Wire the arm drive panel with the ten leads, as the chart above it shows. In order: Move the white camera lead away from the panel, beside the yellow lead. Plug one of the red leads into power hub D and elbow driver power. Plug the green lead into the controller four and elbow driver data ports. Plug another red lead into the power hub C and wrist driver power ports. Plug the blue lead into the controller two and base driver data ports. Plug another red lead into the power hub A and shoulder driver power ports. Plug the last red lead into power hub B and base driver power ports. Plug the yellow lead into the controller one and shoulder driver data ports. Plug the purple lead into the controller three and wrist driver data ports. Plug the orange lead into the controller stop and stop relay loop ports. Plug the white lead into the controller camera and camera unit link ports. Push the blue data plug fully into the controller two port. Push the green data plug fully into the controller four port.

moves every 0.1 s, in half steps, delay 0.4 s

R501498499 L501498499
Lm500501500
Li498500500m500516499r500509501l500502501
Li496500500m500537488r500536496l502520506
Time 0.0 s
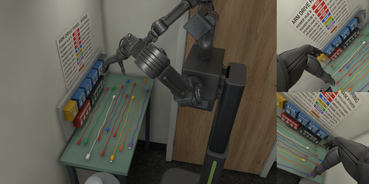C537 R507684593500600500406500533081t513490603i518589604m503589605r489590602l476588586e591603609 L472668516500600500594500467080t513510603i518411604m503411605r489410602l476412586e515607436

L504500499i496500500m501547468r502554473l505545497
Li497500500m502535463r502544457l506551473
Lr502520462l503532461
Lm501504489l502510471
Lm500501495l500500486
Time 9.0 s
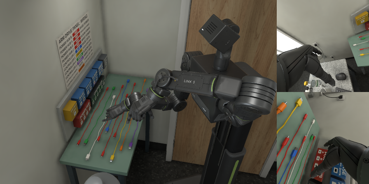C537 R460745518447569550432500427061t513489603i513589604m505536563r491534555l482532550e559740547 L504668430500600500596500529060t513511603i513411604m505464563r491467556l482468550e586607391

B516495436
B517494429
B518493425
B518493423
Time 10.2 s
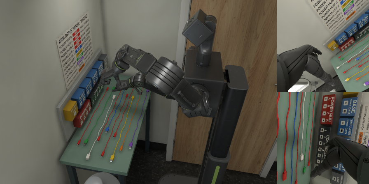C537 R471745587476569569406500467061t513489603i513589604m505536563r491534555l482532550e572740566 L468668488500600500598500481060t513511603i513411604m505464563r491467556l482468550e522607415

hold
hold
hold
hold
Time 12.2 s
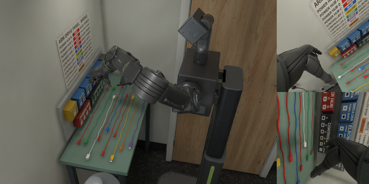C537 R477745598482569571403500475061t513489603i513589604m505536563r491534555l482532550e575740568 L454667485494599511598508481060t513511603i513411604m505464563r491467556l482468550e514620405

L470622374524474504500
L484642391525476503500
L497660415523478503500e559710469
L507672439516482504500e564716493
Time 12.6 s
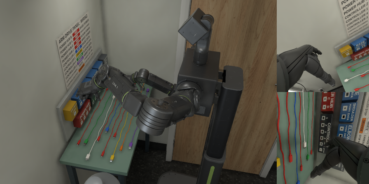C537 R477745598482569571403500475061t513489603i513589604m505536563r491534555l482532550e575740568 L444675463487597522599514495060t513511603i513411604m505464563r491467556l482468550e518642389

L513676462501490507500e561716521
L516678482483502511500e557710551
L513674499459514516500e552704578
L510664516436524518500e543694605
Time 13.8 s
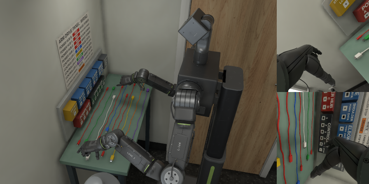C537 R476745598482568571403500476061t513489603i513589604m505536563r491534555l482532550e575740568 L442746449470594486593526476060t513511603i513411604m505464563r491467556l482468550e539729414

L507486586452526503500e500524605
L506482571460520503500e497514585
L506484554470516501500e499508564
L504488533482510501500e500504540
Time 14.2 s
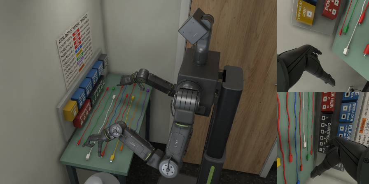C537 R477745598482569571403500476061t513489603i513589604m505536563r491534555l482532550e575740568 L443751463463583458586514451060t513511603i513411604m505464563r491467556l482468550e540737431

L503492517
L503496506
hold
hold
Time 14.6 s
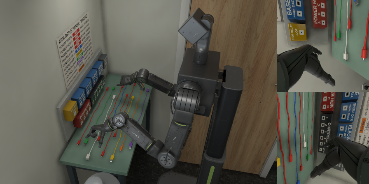C537 R477745598482569571403500476061t513489603i513589604m505536563r491534555l482532550e575740568 L443748474455571445579502439060t513511603i513411604m505464563r491467556l482468550e540740446

hold
hold
hold
L504498499
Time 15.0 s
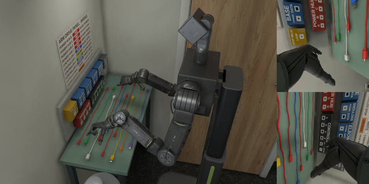C537 R477745598482569571403500476061t513489603i513589604m505536563r491534555l482532550e575740568 L443747477454568443578500437060t513511603i513411604m505464563r491467556l482468550e540740449

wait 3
R500500500 L501500499
R494508503t500506501i500495501e496498516 L497508497t500494501i500505501e494500494
R484518507500502500500t500509500i500490498e492494531 L493518496500498500500t500491500i500510498e490498487
R472532511500504500500t500511495i500487493e485488547 L487530493500494500500t500489495i500513493e482494479
R460546517500506500500t500513488i500487486e475486542 L480542492500492500500t500487488i500513486e474492472
R448562521500506500500t500511487i500489489 L473556487500488500500t500489487i500511489e470490473
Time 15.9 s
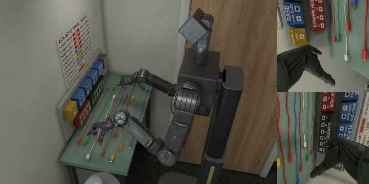C537 R476745598482569571403500476060t513490603i513589604m505536563r491534555l482532550e575740568 L444747477454568443578500437060t513510603i513411604m505464563r491467556l482468550e540741448

R438574526501508501500t501511491i501490494 L467568484500488500500t501489491i501510494e473492487
R435576526501508501500t501511496i501490499e445486510 L466570483500488500500t501489496i501510499e479496501
R439572524500508503500t501510499i501495500e442484513 L467566484501488501500t501490499i501505500e482498510
R448562521499506501500t500504500i500495500e448484513 L475556489501490501500t500496500i500505500e479496504
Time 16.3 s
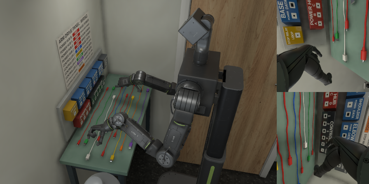C537 R471752601485568571402501478033t513507594i513569593m505536563r491534555l482532550e571738575 L441753475456568441580500440033t513493594i513431593m505464563r491467556l482468550e537740445

R459550518499504501500i500498500e455484511 L480546492500492500500i500502500e475492494
R472536511e466486514 L487532493500494500500e477492492
R482524507500502500500t500501500e476488516 L492522492t500499500
Rt500501499i500497499e486492511 Lt500499499i500503499
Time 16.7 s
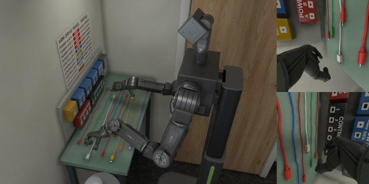C537 R462762605487568572402500483018t514518591i514561592m505536563r491534555l482532550e565737576 L436763473460568439584500445018t514482591i514439592m505464563r491467556l482468550e534739445

Rt500505498i501493498m500500498r500500498l501501498 Lt500495498i501507498m500500498r500500498l501499498
Rt500501500i500499500m500500499r501500500l501500500 Lt500499500i500501500m500500499r500499500l501500500
Ri499503501r500500501 Li499497501
Rt500499501i499504501m500500501r500500501 Lt500501501i499496501m500500501r500500501
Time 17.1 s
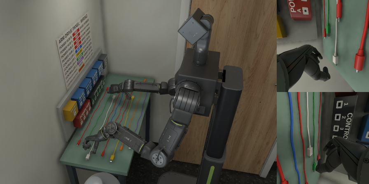C537 R457769607489568572401500484016t514519591i514559591m505536563r491534555l482532550e559735578 L433769472462568438585500448016t514481591i514441591m505464563r491467556l482468550e531738444

hold
R503500500 L501500501
R503510500 L501510501
R503524500 L503522503
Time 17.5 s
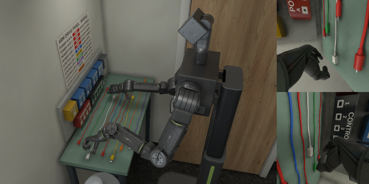C537 R456769607489568572401500484014t514520590i514558591m505536562r492534556l482532550e558734578 L433769472462568438585500448014t514480590i514442591m505464562r492466556l482467550e531738444

R504538499 L504536504
R504546499 L506546506
R504544499 L504546504
R504540499499498501500 L504542504
R503530500 L501530501
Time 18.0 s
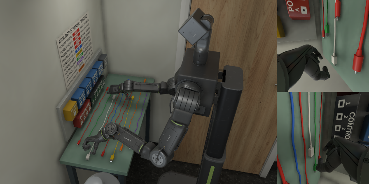C537 R456770607489568572401500484015t514520591i514559592m505536562r492534556l482532550e558734578 L433770472462568438585500448015t514480591i514441592m505464562r492466556l482468550e531738444

R503520500 L503520500
R501510499
R501504499t500503500i500497500 Lt500497500i500503500
R501502496t501505500i500495500 L501502501t501495500i501505500
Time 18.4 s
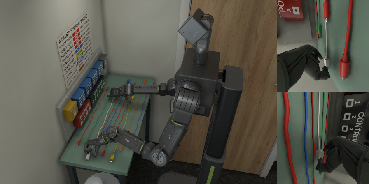C537 R457778607488568572401500484015t514520591i514559592m505536562r492534556l482532550e558735576 L433778473462568438585500448015t514480591i514441592m505464562r492466556l482468550e531738446

Ri501495500e496496507 L503500503
R501500496i501495500 Li501505500
Ri501495500 Li500505500
Rt502502500i500495500 Li500501500
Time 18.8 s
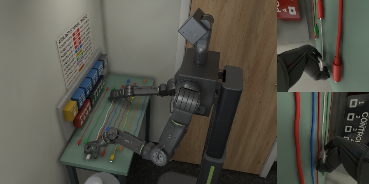C537 R457780607488568572401500484015t513520591i514558592m505536562r492534556l482532550e558735576 L434780473462568438585500448014t514480591i514442592m505464562r492466556l482468550e531739446

Rt502502499i500497499 Lt500497498i500504498m500500499r500500499l500500499
R501494499t503510496i502490495m500500498r500500498l500500498 L500494500t501491496i502509495m500500497r500500497l500500498
R501488499t503517492i503485491m500500497 L501486501t502487493i503513492
R501474496t503518491i503484490r500500497l501500498 L503472503t501489495i502510495m500500497l501500498
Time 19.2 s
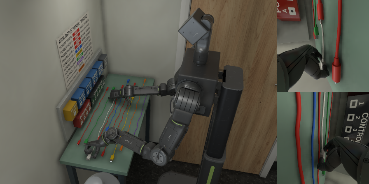C537 R457780607488568572401500484009t513523591i515553592m505536562r492534556l482532550e558735577 L434780473462568438585500448008t514476591i515447592m505464562r492466556l482468550e531738447

R500462494t503518491m500500497l501500498 L504462504t501492497i500507498m500500497r500500498l501500498
R500454492i502485491r500500498 L504454507t501493497i499506498r500500498
R500450489m500500497r500500498l500500498 L504452510m500500497r500500498l500500498
R500456489r500500498l500500498 L503456508r500500498l500500498
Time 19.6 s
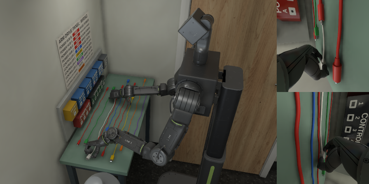C537 R457780606488569572401500484006t513524591i516549591m505536561r492534554l482533549e558735577 L434780473462568438585500448006t514475590i516449590m505464560r492466554l482467549e531738447

R500464492 L503464508
R501476496m500500498r500500498l500500498 L501476504m500500498r500500498l500499498
hold
L503494500
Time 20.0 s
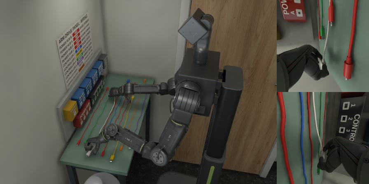C537 R457773605488569572401500484006t513525591i516550591m505536557r492534552l483533547e559734578 L434774474462568438585500448006t514475591i515449591m505464557r492467551l483467547e532738446

Rm500501498r500501498l500501499 Lm500499499r500499499l500499499
hold
hold
R504486499501502501500 L504488499
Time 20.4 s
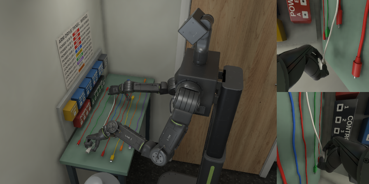C537 R456769604488569572401500484006t513525591i516550591m505536555r492534549l482533544e559734578 L434769475462568438585500448006t514475591i515449591m505464554r492467549l482466544e531738447

R507472499 L507474499r500499499l500499499
R511454497501504499500r499501499l500501499 L508458497500498500500
R518444499501504499500 L516448496
R535442496501506499500 L531444494500496500500
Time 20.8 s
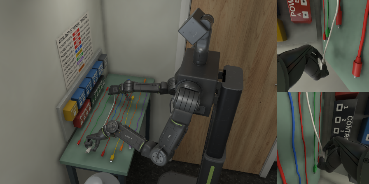C537 R456769604488568572401500484006t513525591i516550591m505537553r492534548l482534544e559734578 L434769475462568438585500448006t514475591i515449591m505463553r492466548l482466543e531738447

R558446493500510500500 L551446491500496500500t502492496r499499499
R585454489500512500500 L575450490499494501500t502491496i501508497
R606460487500514500500 L595458487499492501500t502489495i502509496
R623470487501516501500 L609470487500490500500t502487494i502511495
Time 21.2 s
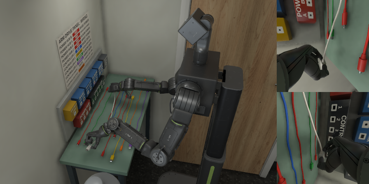C537 R458762604489568573401500486006t513525591i516550592m505537553r491535547l482535543e560734579 L436763475463568437586500448006t514475591i515449591m505463553r492465547l482465543e532738446

R631484487501518499500e602514494 L617484484500490500500t502486492i502512493e582508477
R633506488501518499500 L619510486500488500500t502484491i502514492e590504474
R630528491501520499500 L617534484499488499500
R624546491501518499500 L609554487499488499500
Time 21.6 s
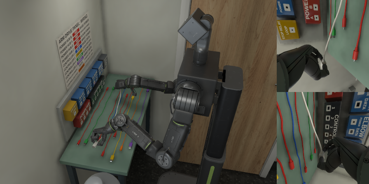C537 R471755602493568573400500491006t513525591i516550592m505537553r491535547l482535543e568737579 L447755474464568436587500451006t515475591i516449591m505463553r491464547l482465542e538740444

R615558493501516499500 L598564487499490499500
R588570497501512499500 L571574491500492500500
R557580500 L542580494
R531582503 L518578496t501485492i503513493
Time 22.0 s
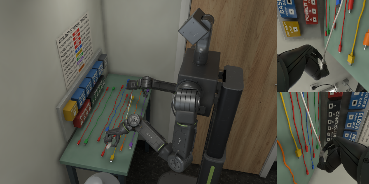C537 R491756601500568573400500500006t513525591i516550592m505537553r491535547l482535543e585738578 L465757471468568435590500456006t515475591i515449591m505463553r491464547l482465542e552741440

R514578503 L507572496t501484491i503514492
R508566503500502500500 L503560497
R506552503 L503550497
R504538501i503484489r500501500 L501536499t501485492i503513493
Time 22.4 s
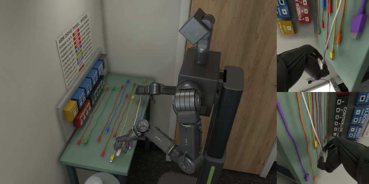C537 R505767600505568574400500506006t513525591i516550592m505537553r491535547l482535543e599738574 L476768470470568433591501460006t516475591i515449591m505463553r491464547l482465542e563739437

R503524500 L501524499t501490494i502509495m500499499
R503514500 L500512500500500500500t500493496i501506497
hold
hold
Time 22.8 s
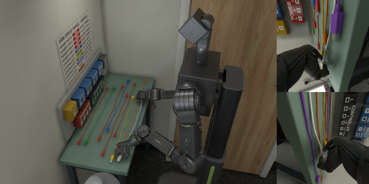C537 R506778601505567574400500507006t513525591i516550592m505537553r491535547l482535543e601738572 L476779469470568433592500460006t515474591i515449591m505463553r491464547l482465542e564739438

Rt503519490 Lt501492496i502507497
hold
R500500500 Lt501490496i501509496
Rt503518490i503483490 Lt501492496i501507496
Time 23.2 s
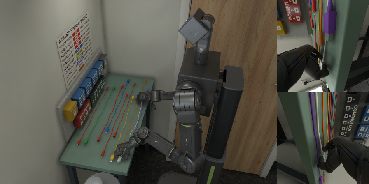C537 R506780601505568573400500507006t513525591i515550592m505537553r491536547l482535543e600738571 L476780469470568433592500460006t515475590i515449591m505462552r491464547l482465542e564739438

Rt502514493i502489493m500500502r500500501l500500501 Lt500497499i500503499
R501498499t501504498i500499498m500499506r500498505l500499503 L501498499t500501500i501500500
Rt501497499i499507500m500499507l501498506 Lt500502500i500499500
Rt501496500i499508500m500500505r500498506l501499504 Lt500502500i500498500
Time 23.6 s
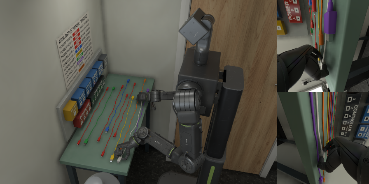C537 R506780601505568573400500507006t513525591i515550592m505537553r491536547l482535543e600738571 L476780469470568433592500460006t514475590i515449591m505462552r491464547l482465542e564739438

Rt501495500i499508500m500501503 Lt500503500i500497500
Rt500498500i499503500m500500503l500500501 Lt500504500i500495500
Rr500500502l500500501 Lt500502500m500501502r500501501l500501501
Ri500499500l500500501 Li499497500
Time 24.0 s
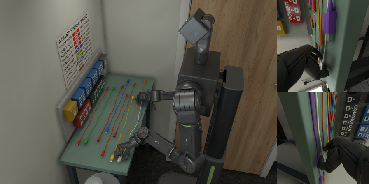C537 R506780601505568573400500507010t514523590i514555591m505536560r491534552l482533548e601738571 L476780470471568433592500460009t514476590i515448591m505462552r491464547l482465542e564739438

Rl500500502 Lm500501504r500501503l500501503
Lm500501504r500501503
Lr500500503l501501503
R500498500 L503498500r500500502l501500501
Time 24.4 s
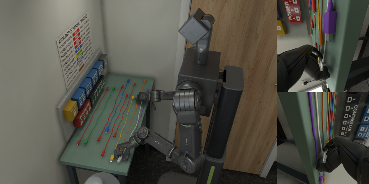C537 R506780601505568573400500507014t514521590i514558591m505536563r491533555l482533549e601738571 L476780469471568433592500460014t514479590i515443592m505462554r491465547l481465543e564739438

R500496500 L503496500m500500501l501500501
R501494499 L503494500m500500502r500500502l500500501
R501488499 L500488500m500500503
R501480499 L500480500m500500503l500500501
R496464501500498500500 L494464500500502500500m500500503r500500502l500500501
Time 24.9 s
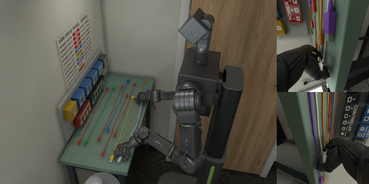C537 R506780601505568573400500507014t514521590i514558591m505536563r491533556l482533550e601738571 L476780469470568433592500460013t514479590i515443591m505463558r491466551l482466546e564739438

R489446503500494500500 L489446503500506500500r500501502l500500501
R475426506500490500500e486494537 L475426506500510500500r500500502l500500501
R460414511500484500500 L462412513500516500500l500500501
R441414526500476500500 L446414534500524500500r500500501
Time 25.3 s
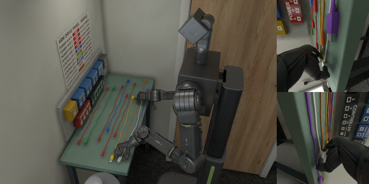C537 R506778601505568573400500507014t514521590i514558591m505536563r491533556l482533550e601738572 L476778470471568433592500460013t514479590i515442591m505464561r491466553l482466547e564739438

R425422544500470500500t500502500i500497500 L435422557500530500500t500497500i500502500l501501502
R412430557500464500500t501504499i501496499m500500499r500500499l501500499 L428432575500534500500t500496499i500504499l501501501
R407436565500462500500t500502500i500498500m500501500l501500500 L425438586500538500500t500498500i500502500
R407438571500460500500t501504499i501496499m500500499l500500499 L427442591501538501500t500496499i500504499m500500499r500500499
